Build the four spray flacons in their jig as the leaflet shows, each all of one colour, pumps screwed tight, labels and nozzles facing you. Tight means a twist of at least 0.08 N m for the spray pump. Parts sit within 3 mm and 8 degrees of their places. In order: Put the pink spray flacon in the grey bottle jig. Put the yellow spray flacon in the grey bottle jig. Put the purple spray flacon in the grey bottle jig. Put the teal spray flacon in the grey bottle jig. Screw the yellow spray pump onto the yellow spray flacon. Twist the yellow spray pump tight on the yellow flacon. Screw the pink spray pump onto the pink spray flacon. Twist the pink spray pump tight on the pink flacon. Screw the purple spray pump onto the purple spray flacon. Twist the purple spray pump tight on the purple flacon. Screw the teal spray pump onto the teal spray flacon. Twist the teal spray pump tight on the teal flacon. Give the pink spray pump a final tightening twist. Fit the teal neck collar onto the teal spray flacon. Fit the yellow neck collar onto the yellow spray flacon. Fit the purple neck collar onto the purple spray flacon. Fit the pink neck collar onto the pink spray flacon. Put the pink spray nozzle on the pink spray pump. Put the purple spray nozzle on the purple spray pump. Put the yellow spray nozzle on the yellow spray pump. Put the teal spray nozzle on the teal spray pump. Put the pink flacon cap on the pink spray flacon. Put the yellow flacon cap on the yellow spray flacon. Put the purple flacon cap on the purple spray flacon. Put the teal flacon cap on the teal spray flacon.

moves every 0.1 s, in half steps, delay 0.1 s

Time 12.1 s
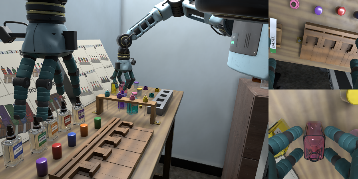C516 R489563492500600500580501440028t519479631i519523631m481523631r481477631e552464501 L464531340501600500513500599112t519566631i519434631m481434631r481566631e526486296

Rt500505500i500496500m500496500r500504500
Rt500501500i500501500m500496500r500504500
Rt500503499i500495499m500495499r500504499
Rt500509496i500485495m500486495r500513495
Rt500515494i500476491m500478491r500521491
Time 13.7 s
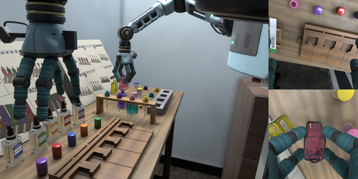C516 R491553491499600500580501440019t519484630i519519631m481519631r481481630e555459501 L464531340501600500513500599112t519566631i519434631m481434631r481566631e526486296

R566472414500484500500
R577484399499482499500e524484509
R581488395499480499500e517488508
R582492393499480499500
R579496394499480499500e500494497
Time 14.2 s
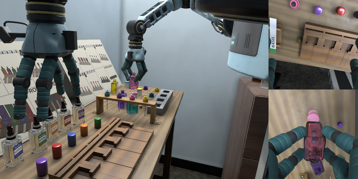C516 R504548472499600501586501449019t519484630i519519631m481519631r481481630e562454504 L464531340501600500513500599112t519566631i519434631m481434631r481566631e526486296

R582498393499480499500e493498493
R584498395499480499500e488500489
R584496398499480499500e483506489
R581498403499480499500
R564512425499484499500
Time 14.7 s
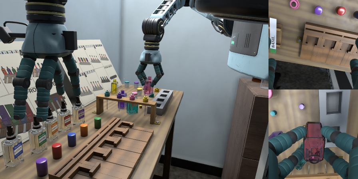C516 R520548451499600501593502462018t519484630i519518630m481519631r481481630e561453502 L464531340501600500513500599112t519566631i519434631m481434631r481566631e526486296

R542528452
R522534476
R510530490e480518495
R506518497
R503508500
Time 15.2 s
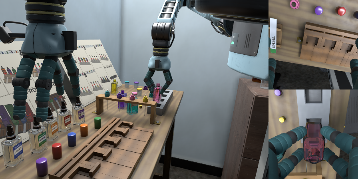C516 R526553443499600500594501467017t519484630i519518630m481519631r481481630e556453498 L464531340501600500513500599112t519566631i519434631m481434631r481566631e526486296

Rt500512496i500479491m500476489
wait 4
R501500501
hold
hold
R501506499
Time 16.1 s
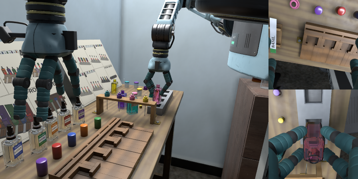C516 R526554443499600500594501467017t519484630i519518630m481519631r481481630e555454498 L464531340501600500513500599112t519566631i519434631m481434631r481566631e526486296

R500512497e490516502
R500518497
R500520497e489528506
R501518499t499511496r500524489
R501518499
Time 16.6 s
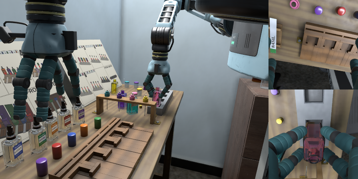C516 R526557442500600500594501467017t519484630i519517630m481519631r481481630e554457498 L464531340501600500513500599112t519566631i519434631m481434631r481566631e526486296

R501522499
R501524499
R500518500
R503516500
R501510499499500501500
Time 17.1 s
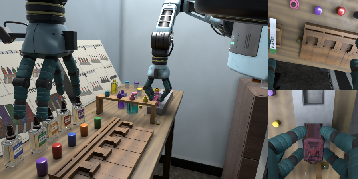C516 R526561442500600500595500467016t519484630i519517630m481519630r481481630e552460498 L464531340501600500513500599112t519566631i519434631m481434631r481566631e526486296

R501506499
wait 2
R500506497
R500508497
hold
R500508497
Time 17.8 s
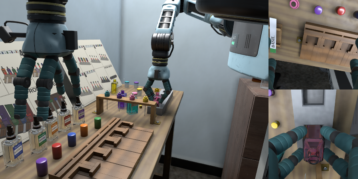C516 R526562442499600500595501468016t519484630i519517630m481519630r481481630e551460498 L464531340500600500513500599112t519566631i519434631m481434631r481566631e526486296

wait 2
R500506497t500506498i500490496m500488496r500512496
R500502497t500499500i500499500m500500501r500500501
Rt500498500i500502500m500502500r500498500
R500502497t500496500i500504500m500504500r500496500
Rt500491500i500508500m500508499r500492499
Rt499489501i500509500m500509500r500492500
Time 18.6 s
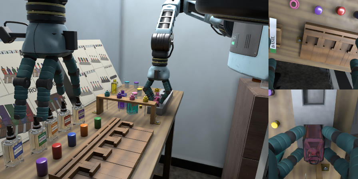C516 R526562442499600500595501468022t519482630i519520630m481522631r481479631e551460498 L464531340501600500513500599112t519566631i519434631m481434631r481566631e526486296

Ri500508500m500505500r500495500
Rt499497501i500503501m500501501
hold
Ri500499500
R503492500
R503478500
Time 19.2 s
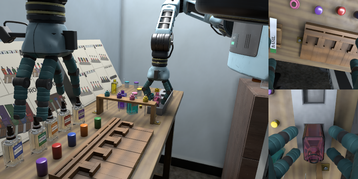C516 R526562442499600500595501467040t518472631i519529631m481528631r481472630e551460498 L464531340501600500513500599112t519566631i519434631m481434631r481566631e526486296

R503456500
R501434501
R489426515
R472436539500498500500e542492534
R447454566
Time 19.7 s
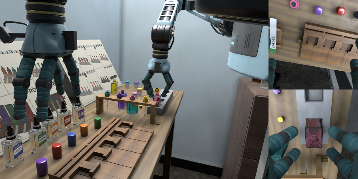C516 R526553442499600500595501467040t518472631i519528631m481528631r481472630e556456500 L464531340501600500513500599112t519566631i519434631m481434631r481566631e526486296

R426476589500496500500
R413490602501496499500
R409498610
R408502614503496500500e503530517
R410502615501496501500
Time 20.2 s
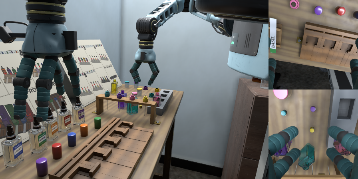C516 R511547459500600499595500470040t518472631i519528631m481528631r481472630e562459507 L464531340501600500513500599112t519566631i519434631m481434631r481566631e526486296

R410502615501496501500e484514496
R410502615501496501500
R408502614503496503500
R407502613503496503500
R414508605503496503500
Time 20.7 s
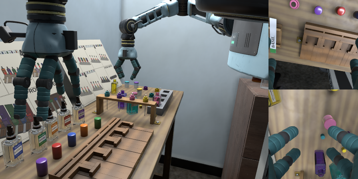C516 R493548483500600499596499472040t518472631i519528631m481528631r481472630e559463507 L464531340500600500513500599112t519566631i519434631m481434631r481566631e526485296

R424518594e445532463
R443528570e447520457
R466530542503498503500e459508462
R485522519
R497514506
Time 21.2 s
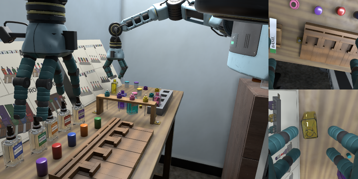C516 R478551501500600499597499474040t518472631i519528631m481528631r481472630e550468500 L464531340500600500513500599112t519566631i519434631m481434631r481566631e526486296

hold
hold
hold
hold
R503502500499494501500e494500492
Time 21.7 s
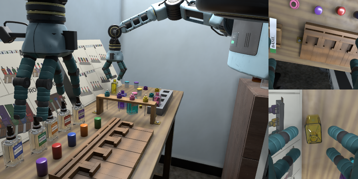C516 R478553501500600500597500475040t518472631i519528631m481528631r481472630e549468499 L464531340501600500513500599112t519566631i519434631m481434631r481566631e526485296

R503508500499490501500
R503520500500488500500e488500483
R504528498500488500500e481500480
R506532497501492501500
R507524498
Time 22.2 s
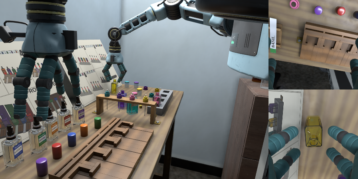C516 R478557501500600499598500481040t518472631i519528631m481528631r481472630e547468497 L464531340501600500513500599112t519566631i519434631m481434631r481566631e526486296

hold
hold
R503500500
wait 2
Rt500506500i500496501m500494500r500504501
hold
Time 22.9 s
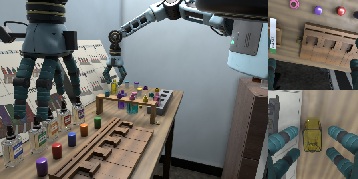C516 R478559501499600500598501482040t518472631i519528631m481528631r481472630e546468496 L464531340501600500513500599112t519566631i519434631m481434631r481566631e526485296

Rt500506499i500495500r500504500
Rt500506500i500494500m500494500r500505500
Rt500505500i500494500m500494500r500505500
Rt500505500i500494500m500494500r500505500
Rt500500499i500500499m500499500r500505500
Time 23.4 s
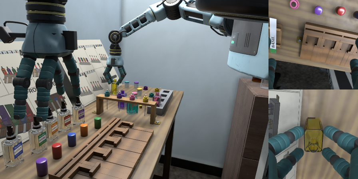C516 R478559501499600500598501482025t518480631i519522632m481520631r481478631e546468496 L464531340501600500513500599112t519566631i519434631m481434631r481566631e526485296

Rt500504499i500494498m500494498r500504499
Rt500510496i500484494m500485494r500513495
Rt500513495i500480492m500480492r500517493
Ri500481493m500482493
Rt500512496i500481493
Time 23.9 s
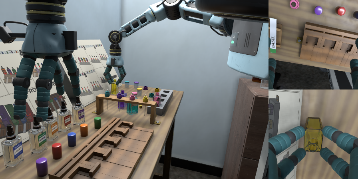C516 R478560501499600500598501482022t518482631i519520631m481518631r481481631e546468496 L464531340501600500513500599112t519566631i519434631m481434631r481566631e526485296

hold
hold
hold
R504498498
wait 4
Rt500506498i500490497m500491497r500508497
Rt499500500i500501500m500501500r500499500
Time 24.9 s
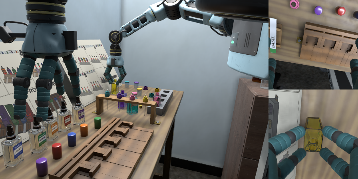C516 R478559501499600500598501482022t519482630i519520631m481517631r481481631e546468496 L464531340501600500513500599112t519566631i519434631m481434631r481566631e526485296

Rt500498500i500502500m500502500r500498500
Rt500496500i500504500m500504500r500496500
Rt500493500i500506500m500508500r500494500
Rt500493500m500508500r500493500
Rt500496500i500503500m500505500r500496500
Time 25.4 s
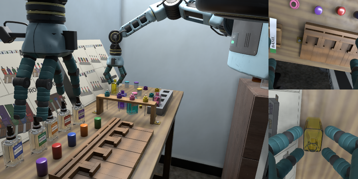C516 R478559501499600500598501482031t519477631i519525631m481522631r481477631e546468496 L464531340501600500513500599112t519566631i519434631m481434631r481566631e526485296

hold
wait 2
R501498501500508500500
R500496503500514500500
hold
R501498501500508500500
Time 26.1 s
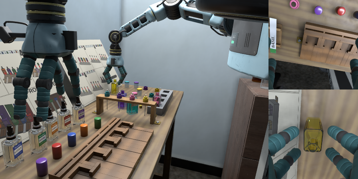C516 R478559501499600500598501479038t518473631i519527631m481527631r481473631e546468496 L464531340501600500513500599112t519566631i519434631m481434631r481566631e526485296

hold
hold
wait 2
R503500500 L503500500
R503506500e497510494 L503508500e497508503
R503518500e497522494 L503518500e497520503
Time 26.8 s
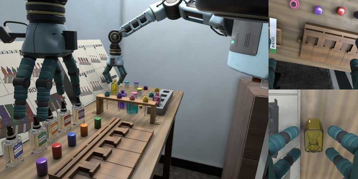C516 R478559502499600500597501476038t518473631i519527631m481527631r481473631e546468496 L464531340501600500513500599112t519566631i519434631m481434631r481566631e526485296

R503526500e496530496 L503526500e497528503
R501520501 L503520500
hold
R503502500
hold
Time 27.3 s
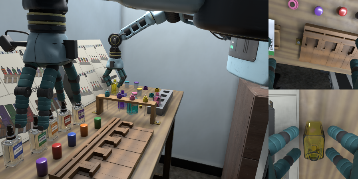C516 R478563502499600500597501476038t518473631i519527631m481527631r481473631e546471496 L464535340501600500513500599112t519566631i519434631m481434631r481566631e526489296

hold
hold
Rt500504500i500495500m500495500r500504500
hold
Rt500504500i500495500m500495500r500504500
Rt500504500i500495500m500495500r500504500
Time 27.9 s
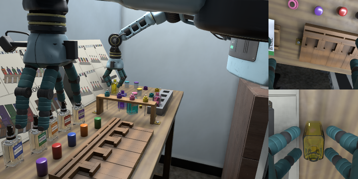C516 R478563502499600500597501476032t518476631i519524631m481524631r481475631e546471496 L464535340501600500513500599112t519566631i519434631m481434631r481566631e526489296

Rt500504500i500495500m500495500r500504500
Rt500504500i500495500m500495500r500504500
Rt500500501i500498499m500498499r500501500
Rt500506498i500489496m500489496r500510497
Rt500512495i500480492m500480492r500519493
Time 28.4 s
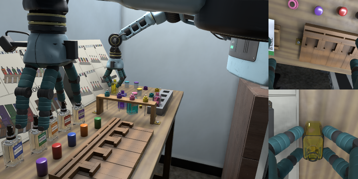C516 R478563502499600500597501476024t518479631i519520632m481520632r481478631e546471496 L464535340501600500513500599112t519566631i519434631m481434631r481566631e526489296

Rt500516493i500476489m500476489r500525489
Ri500477490m500477490r500524490
Rt500513495
Rt500509497i500482493m500481492r500519493
Rt500508498i500485495m500484494r500517494
hold
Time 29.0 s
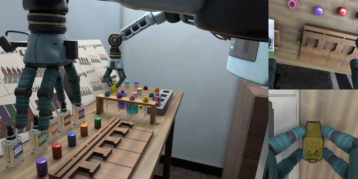C516 R478563502499600500597501476019t519482630i519518630m481518631r481480630e546471496 L464535340501600500513500599112t519566631i519434631m481434631r481566631e526489296

hold
R503486500
R503472500e509496505
R504452498
R508438497
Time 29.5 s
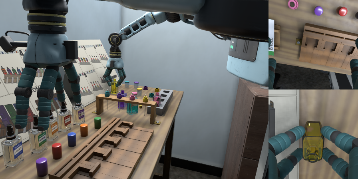C516 R478562502499600500597501476020t519482630i519518631m481518631r481480631e546470496 L464535340501600500513500599112t519566631i519434631m481434631r481566631e526489296

R529434489i500483493m500483493r500518493e535462518
R556440478500502500500t499511496i500481492m500480492r500521492e555458535
R585458467t499512496i500479491m500478491r500523491
R604474458500504500500t499513495i500478491m500477490r500524490e581462545
R617490450499506499500
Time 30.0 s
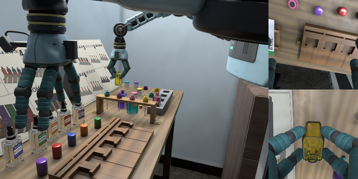C516 R485550499498600501597502475019t519482630i519518630m481518631r481480631e556462501 L464535340501600500513500599112t519566631i519434631m481434631r481566631e526489296

R622496444t500513495
R627498443499506499500
R628498444
R631496447499506499500
R631496447
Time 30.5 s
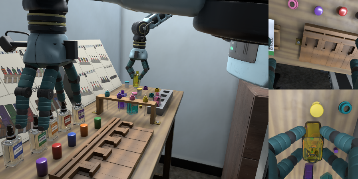C516 R509549488497600501596503471018t519482630i519517630m481518631r481480631e574455508 L464535340501600500513500599112t519566631i519434631m481434631r481566631e526490296

R631498447498506496500
R622502447
R596514458498504496500
R567526472
R538532483
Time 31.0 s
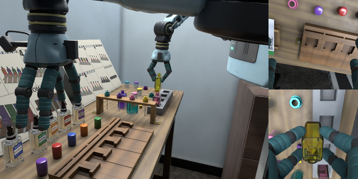C516 R534549478497600500595503468017t519483630i519516630m481518631r481480631e589451510 L464535340501600500513500599112t519566631i519434631m481434631r481566631e526490296

R518528492
R507516495
R504508498
Ri501481491m501476489r501525489
hold
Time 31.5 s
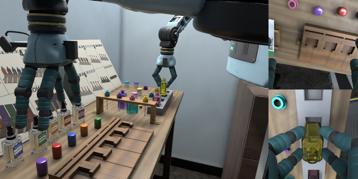C516 R538554476499600500595501468017t519483630i519516630m481518631r481480631e588452510 L464535340501600500513500599112t519566631i519434631m481434631r481566631e526490296

hold
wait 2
R503502503
R506508505
R503514506
R503516503
